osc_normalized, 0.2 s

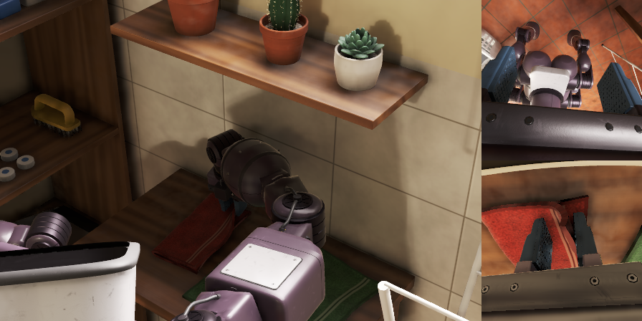R 881 -359 832, 9 -9 -99, -61 -79 1, 28. L 530 6 902, 0 0 -100, 0 -100 0, 94. Camera -579 -221 1988, 81 -9 -57, -12 -99 -2

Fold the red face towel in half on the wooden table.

[0.000, 0.000, 0.000, 0.000, 0.000, 0.000, 0.31, 0.000, 0.000, 0.000, 0.000, 0.000, 0.000, -1.00]
